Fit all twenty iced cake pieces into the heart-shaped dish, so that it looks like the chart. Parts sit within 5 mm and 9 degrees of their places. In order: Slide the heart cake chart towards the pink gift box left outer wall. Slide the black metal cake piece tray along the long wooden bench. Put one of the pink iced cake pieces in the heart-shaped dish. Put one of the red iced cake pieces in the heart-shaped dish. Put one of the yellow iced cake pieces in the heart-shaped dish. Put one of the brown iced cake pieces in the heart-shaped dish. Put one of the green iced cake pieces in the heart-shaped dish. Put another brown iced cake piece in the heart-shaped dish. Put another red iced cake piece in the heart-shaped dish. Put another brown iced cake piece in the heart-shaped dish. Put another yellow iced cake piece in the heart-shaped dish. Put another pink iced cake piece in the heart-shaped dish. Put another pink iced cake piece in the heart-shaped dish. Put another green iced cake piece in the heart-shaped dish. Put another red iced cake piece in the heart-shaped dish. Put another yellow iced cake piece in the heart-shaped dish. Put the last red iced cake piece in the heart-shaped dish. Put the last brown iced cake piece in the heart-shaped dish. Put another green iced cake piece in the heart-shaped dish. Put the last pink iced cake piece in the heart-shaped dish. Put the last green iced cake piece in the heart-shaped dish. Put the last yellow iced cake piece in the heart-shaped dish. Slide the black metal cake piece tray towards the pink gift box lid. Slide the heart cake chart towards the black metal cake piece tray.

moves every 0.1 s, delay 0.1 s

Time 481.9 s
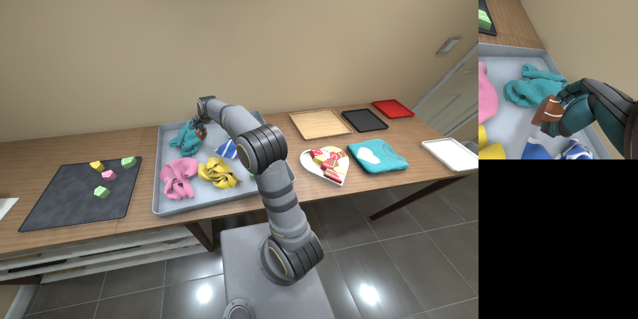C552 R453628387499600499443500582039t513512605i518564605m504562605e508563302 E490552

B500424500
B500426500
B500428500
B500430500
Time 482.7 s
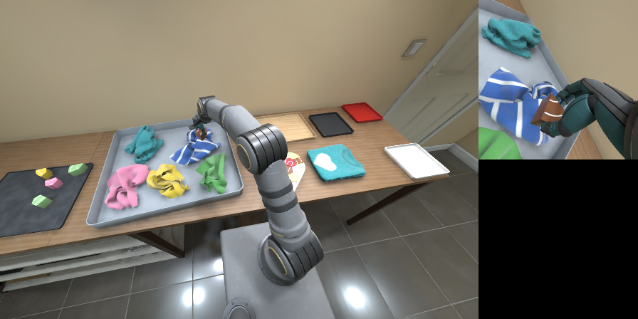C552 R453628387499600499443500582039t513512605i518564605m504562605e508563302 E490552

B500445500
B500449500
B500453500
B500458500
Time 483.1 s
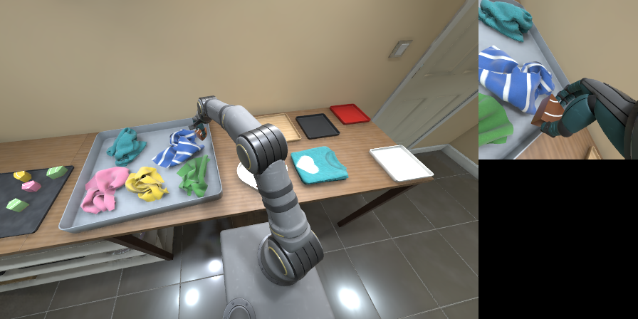C552 R453628387499600499443500582039t513512605i518564605m504562605e508563302 E490552

B500462500
B500466500
B500471500
B500476500
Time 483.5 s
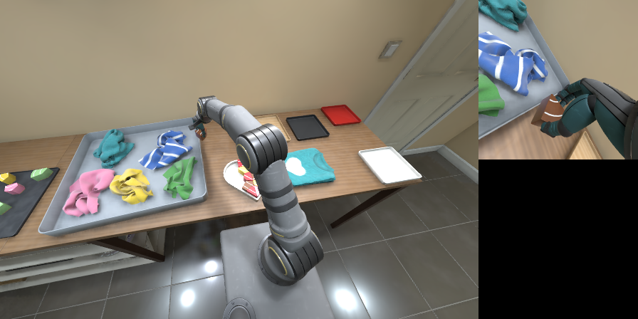C552 R453628387499600499443500582039t513512605i518564605m504562605e508563302 E490552

B500480500
B500485500
B500490500
hold
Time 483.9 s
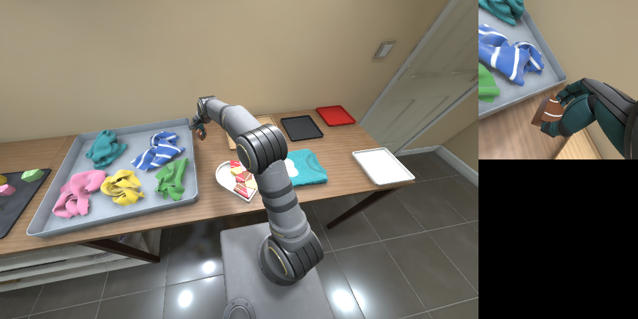C552 R453628387499600499443500582039t513512605i518564605m504562605e508563302 E490552

hold
hold
R501500499500498500500
R503500499500496500500
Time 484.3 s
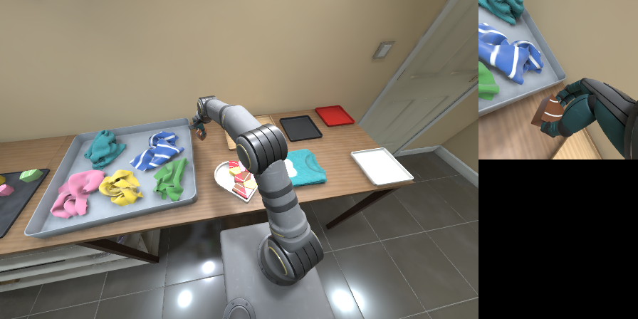C552 R453628387500600499443500582039t513512605i518564605m504562605e509563302 E490552

R504501497500491500500
R505501496500487500500
R508503494500482500500
R509503493500479500500
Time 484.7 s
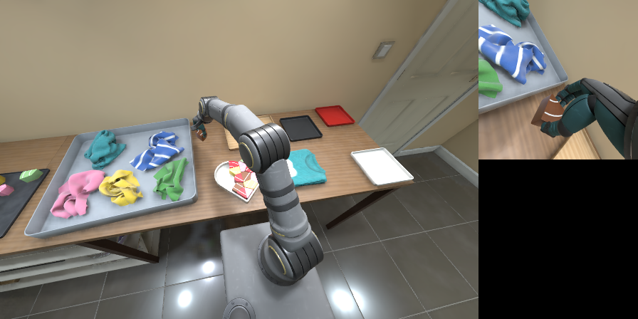C552 R454628387500600499437501578039t513512605i518564605m504562605e510563302 E490552

R510504492500477501500
R510503492500477501500
R510502492500476501500
R510502493500476501500
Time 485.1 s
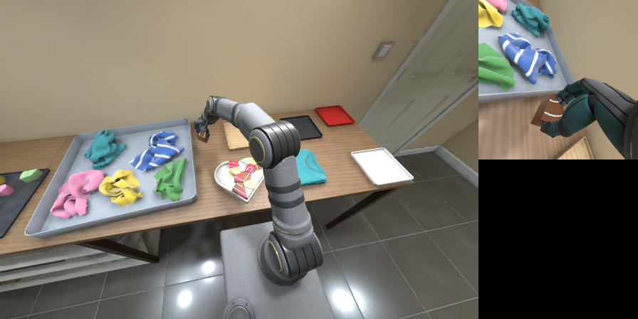C552 R456630384500600499421500561039t513512605i518564605m504562605e516563305 E490552

R510503492500476500500
R510503492500476500500
R510504492500476500500
R510504492500476500500
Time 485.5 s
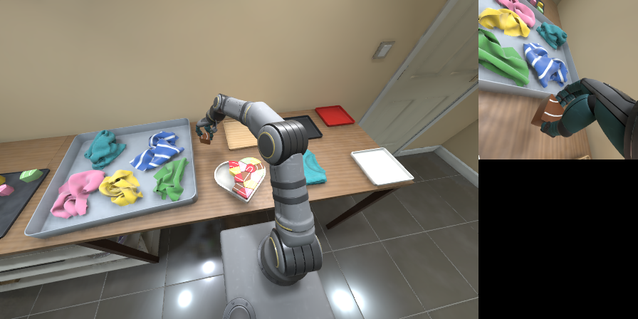C552 R459631382500600500408500539039t513512605i518564605m504562605e521565308 E490552

R510504492500476500500
R510504492500476500500t499506499
R510504492500476500500
R510504492499476500500
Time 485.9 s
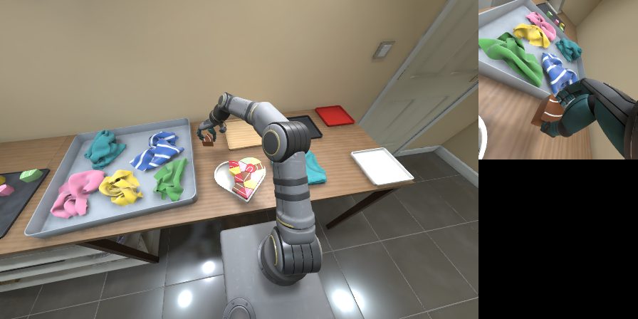C552 R462632379500600500401500515039t513512605i518564605m504562605e524567311 E490552

R509504492499476501500
R510504492499476500500
R510504492500476500500
R510503492500476500500
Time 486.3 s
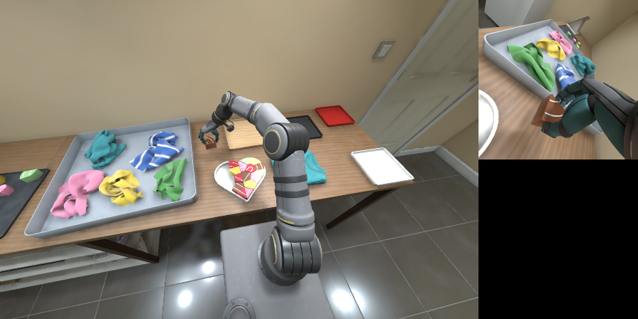C552 R465633377500600499401500489038t512512604i518564605m504563605e525571315 E490552

R509504492500476500500t501505500
R509504492500476500500
R509504492500476500500
R510504492500476500500
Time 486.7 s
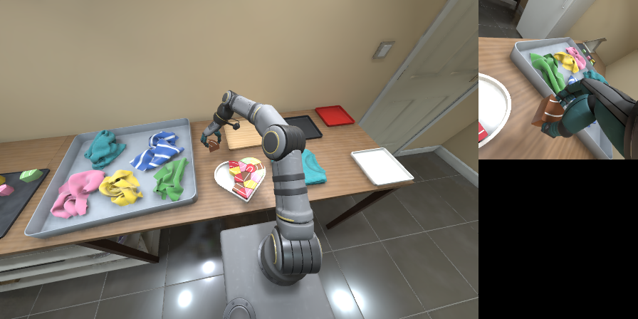C552 R468635374500600500407500464039t512512604i518564605m504563605e525575318 E490552

R510504491500476500500
R510504492500476500500
R510504491499476500500
R510504492499476500500
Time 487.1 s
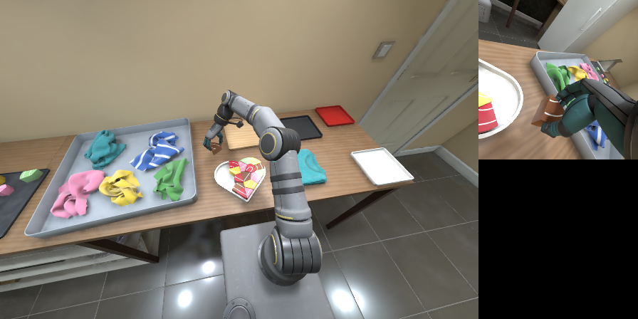C552 R470636372500600500419500442039t512512605i518564605m504563605e524579320 E490552

R509504491499476500500
R510504492500476500500
R509503492500476500500
R509504492500476500500
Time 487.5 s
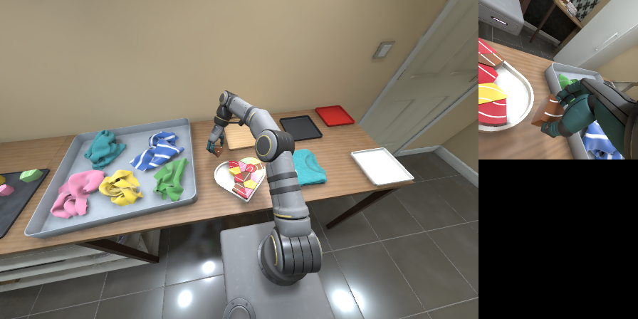C552 R473637369500600500436500423039t512512605i518564605m504563605e522583322 E490552

R509504492500476500500
R510504491500476500500
R510504491500476500500
R510504491500476499500t502506500
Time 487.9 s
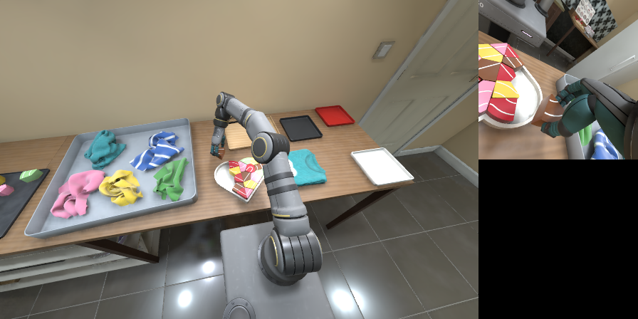C552 R476639367500600500458500409039t512512605i518564605m504563605e519586323 E490552

R510504491500476500500
R510506492500477499500
R508517493500481499500
R506529496500486498500
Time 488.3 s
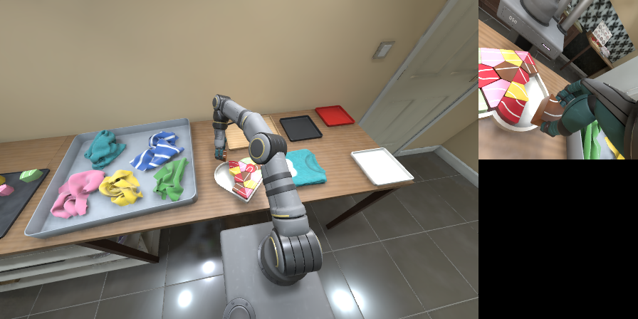C552 R479640364500600500482500402038t514512605i518564605m504562605e518586322 E490552

R504532498
R502527499
R501516499499499499500
Rt499505499
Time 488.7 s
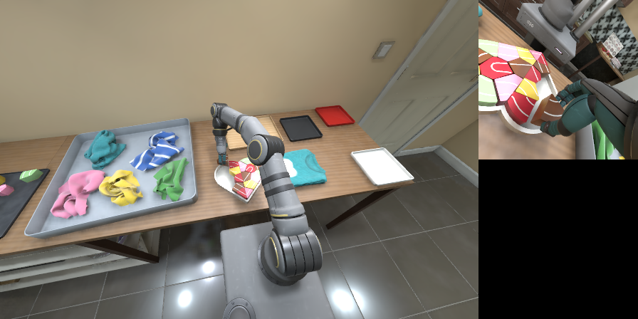C552 R480649363502600500494500400038t514512605i518564605m504562605e516589323 E490552

hold
hold
hold
hold
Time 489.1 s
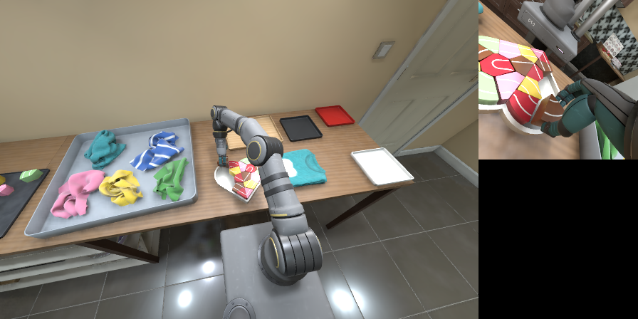C552 R480651363502600499494499400039t513512605i518564605m504562605e516590324 E490552

hold
R500500500
R500501500501499501500
R499503500
R499504500
R499505500500499501500
R500506500
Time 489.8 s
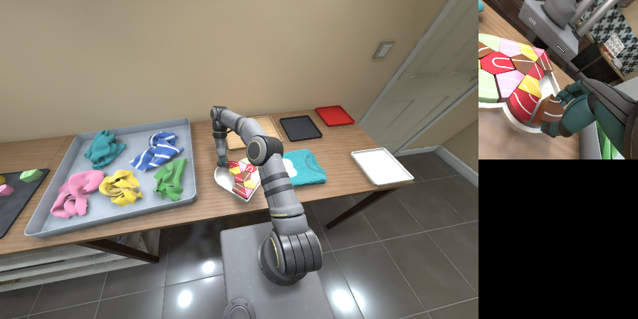C552 R480652363502600500495500400039t513512604i518564605m504562605e516590324 E490552

R501506500
R501506500
R501507500
R502506500
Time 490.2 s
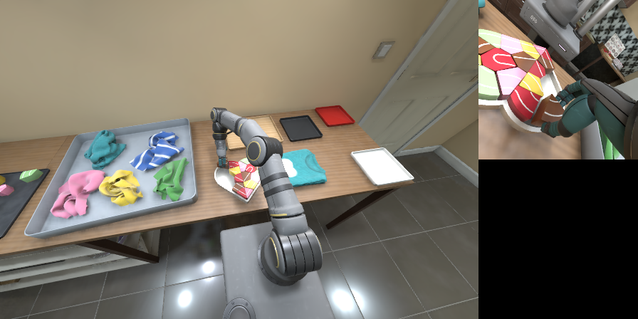C552 R479654363501600500496500400039t513512604i518564605m504562605e516591324 E490552

hold
R503502499
R503501499
hold
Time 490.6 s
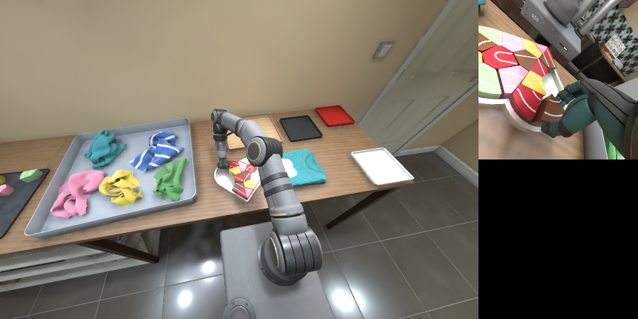C552 R480655363501600500495500400039t513512604i518564605m504562605e516591324 E490552

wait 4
R501500500
R501501500499501500500
R502502500
R502503500
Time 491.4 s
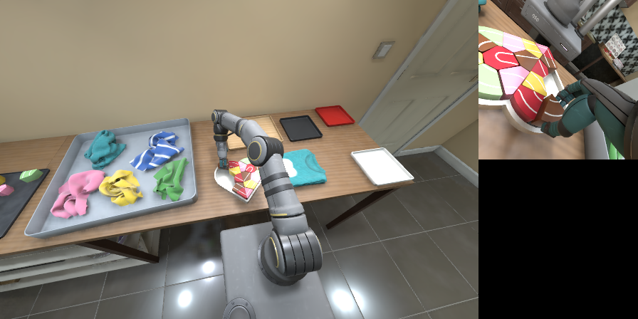C552 R480656363501600499495500400039t513512604i518564605m504562605e517591324 E490552

R501504500
R501504500
R501505500
R501505500t501506500
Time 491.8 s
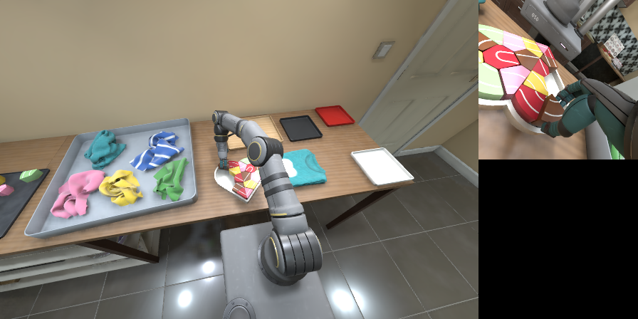C552 R480657363501600499495499400039t513512604i518564605m504562605e517592324 E490552

R501505500
R500504500
R500504500
R501504500
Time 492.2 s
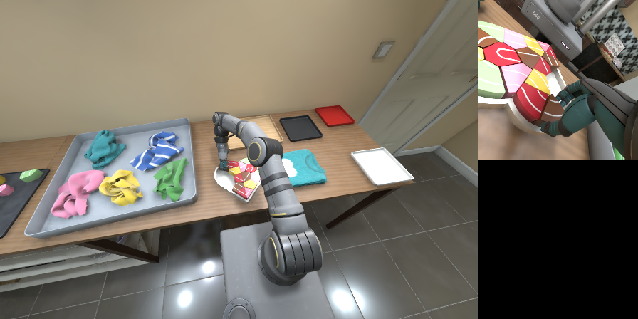C552 R480659363501600499495499400038t513512605i518564605m504562605e517593325 E490552

R501504500
R501503500
hold
hold
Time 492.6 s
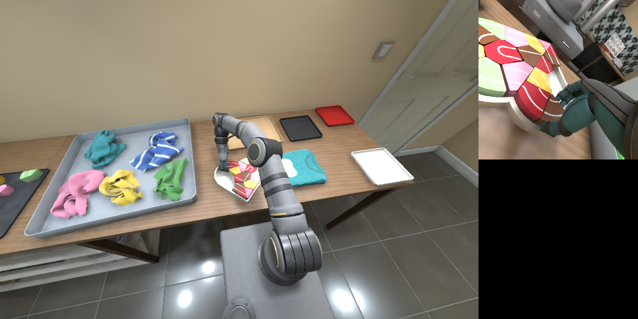C552 R480660363501600499495499400038t513512605i518564605m504562605e517593325 E490552

hold
R501500500t501504500i500497500m500499500
Rt500501500i500499500
Rt500499500i500501500m500501500
Rt500499500i500501500
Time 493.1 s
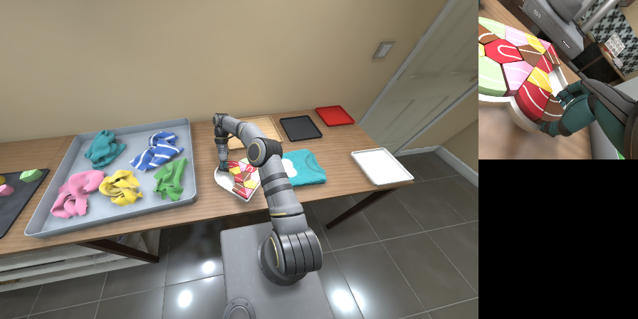C552 R480660363501600499495499400039t513512605i518565606m504563606e517594325 E490552

Rt500498500i500502500m500502500
Rt500497500i500502500m500503500
Ri500503500m500503500
Rt500499500i500502500m500504500
Rt500501500i500501500
hold
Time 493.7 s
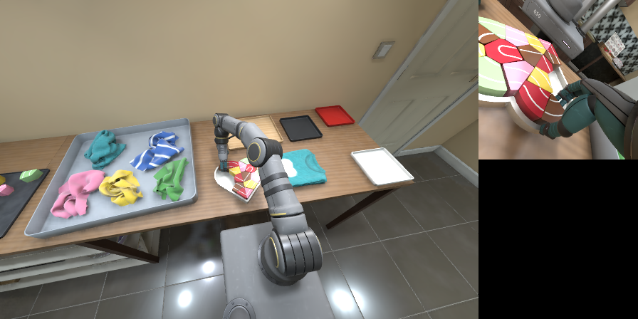C552 R481660363501600499495499400046t513509605i518569606m504567606e517594325 E490552

hold
R501494500
R500487500
R499474499500502500500
R496465499500505500500
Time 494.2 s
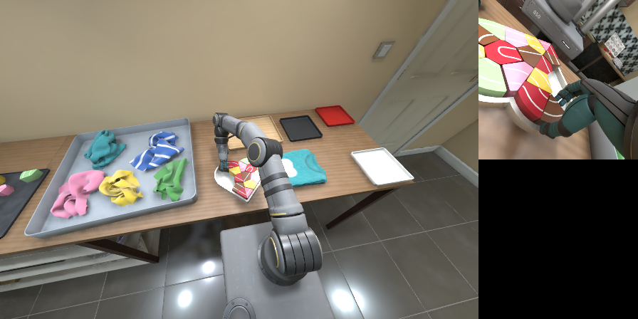C552 R481659363501600499495499400046t513510605i518569605m504569606e517593325 E490552

R490464498500511500500
R484469497500517500500
R480476497500522500500
R478480497500524500500t500499500i500501500m500501500
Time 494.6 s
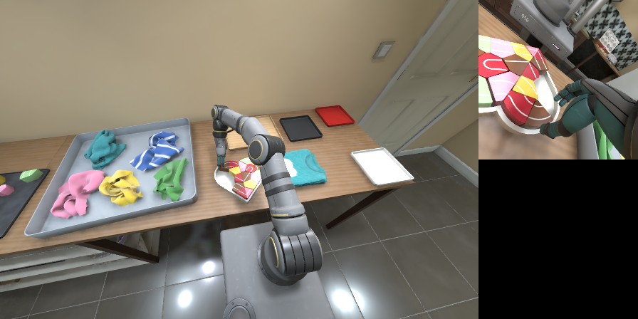C552 R478649362501600499486499401046t513510605i518569605m504569606e517588323 E490552

R478481496500524501500
R477482496500524501500
R477482496500525501500
R477482497500525500500m500501500
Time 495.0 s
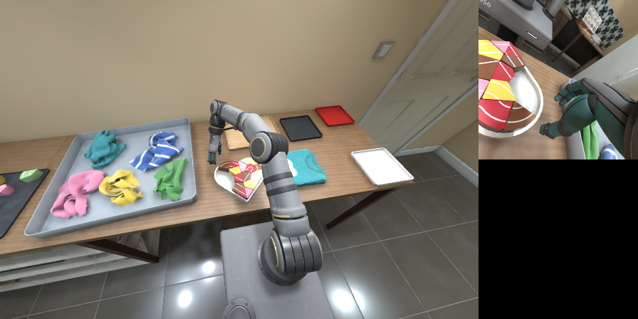C552 R471643361501600499461499408048t513509605i518569605m504569606e518584322 E490552

R478481497500525500500
R478481497500525500500i500501500
R477481497500525501500
R477481497500525501500t500499500
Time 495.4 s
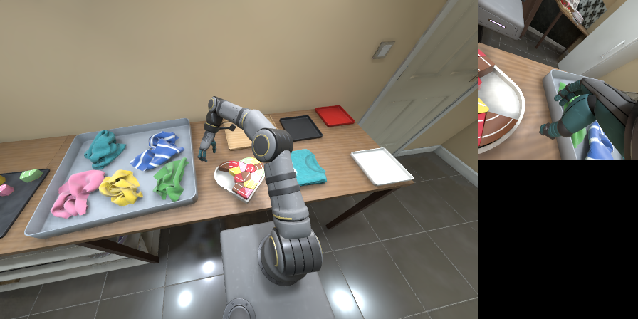C552 R464638360501600499439500421048t513509605i518570605m504570606e519579319 E490552

R477481497500524501500
R477481497500524500500m500501500
R477483496500524500500
R477485496501525500500t500499500i500501500
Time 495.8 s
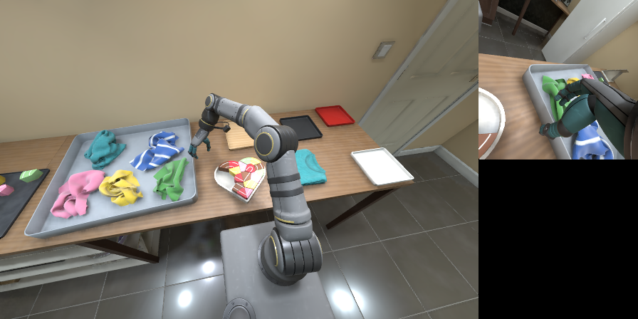C552 R457632359500600499420500440049t513508605i518570605m504570606e520573315 E490552

R477489496501525501500
R478492497500525501500m500501500
R478495497500525501500
R478498497500524500500
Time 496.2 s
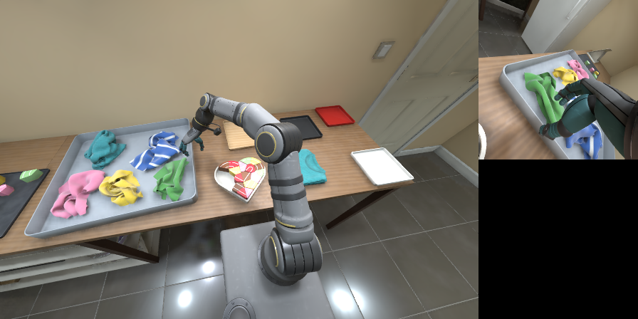C552 R449628358500600499407500463051t513508605i518571605m504571605e520568311 E490552

R477499497500524500500
R477499497500524500500t500499500i500501500
R477499497500525500500
R477499498500525501500m500501500
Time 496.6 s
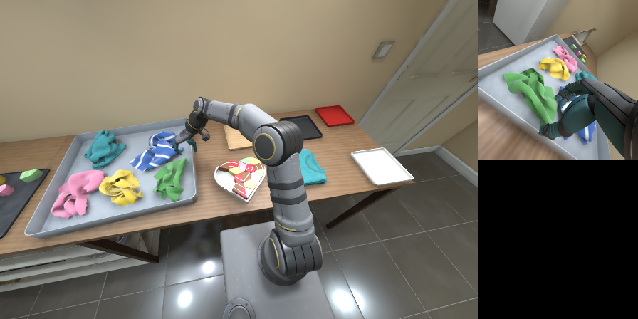C552 R442628357500600499401500488051t513508605i518571605m504572605e518564307 E490552

R477499497500525501500
R477499497501525501500t500499500i500501500
R477500496501525500500
R477500496501524500500
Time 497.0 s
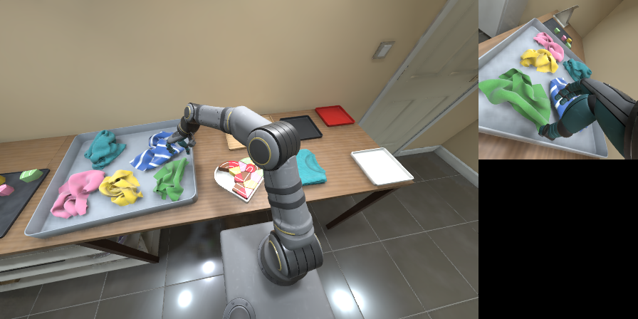C552 R435628357500600499401500514053t513507605i518572605m504572605e514561302 E490552

R477500496500524500500
R477499497500524500500t500499500m500501500
R479499497500523500500
R481498498501521500500
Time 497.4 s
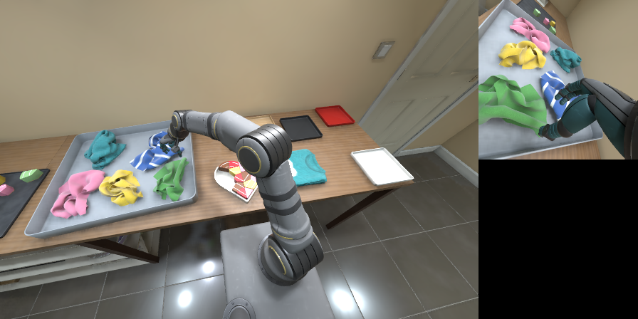C552 R427628356500600499408500539054t513506605i518573606m504573605e508560298 E490552

R485498498501516501500
R490498498500511501500
R495499499500506500500
R498499500500503500500
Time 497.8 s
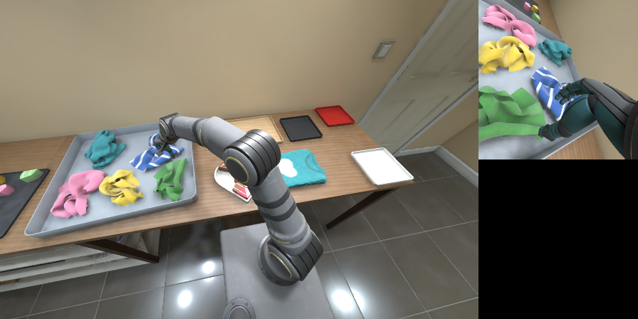C552 R422628355500600499417500556054t513506605i518573606m504573605e503560294 E490552

R500500500
hold
hold
hold
hold
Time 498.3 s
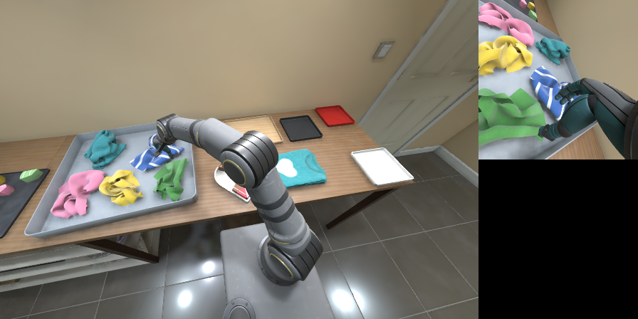C552 R421628355500600499419500558054t513506605i518573606m504573605e502560293 E490552

hold
R502499501
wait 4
B500503500
B499508500
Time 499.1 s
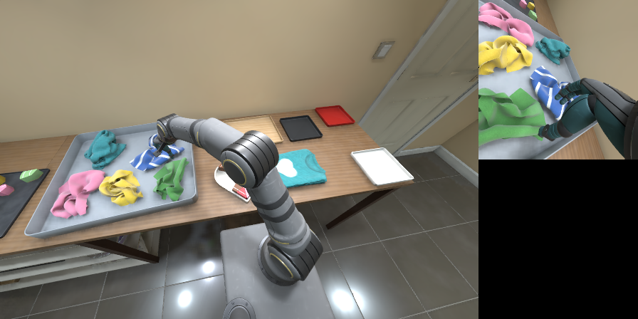C552 R421628355500600499419500558054t513506605i518573606m504573605e502560293 E490552

R500500500 B499515500
B499521500
B499528500
B498534500
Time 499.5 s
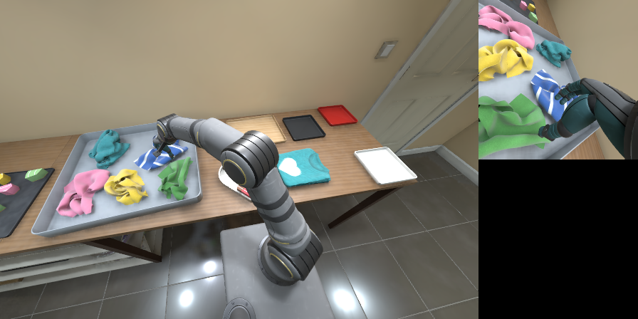C552 R421628355499600499419500558054t513506605i518573606m504573605e503560293 E490552

B497540500
B497545500
B497550499
B496555499
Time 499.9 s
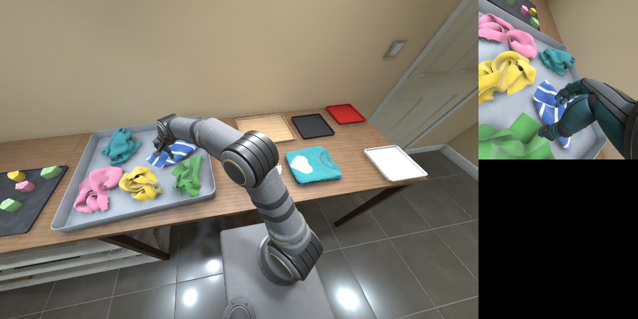C552 R421628355499600499419500558054t513506605i518573606m504573605e504560294 E490552

B496560500
B496565500
B496568500
B495571499
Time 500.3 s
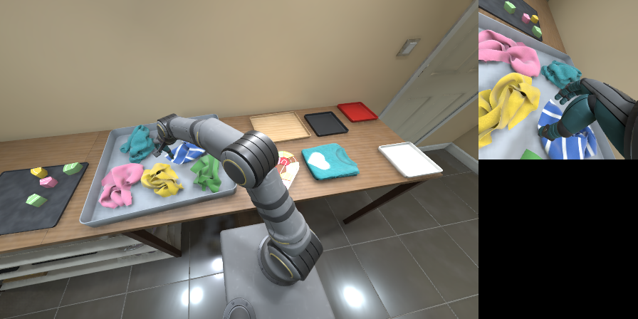C552 R421628355499600499419500558054t513506605i518573606m504573605e505560294 E490552

B495573499
B495576500
B495577500
B495578500
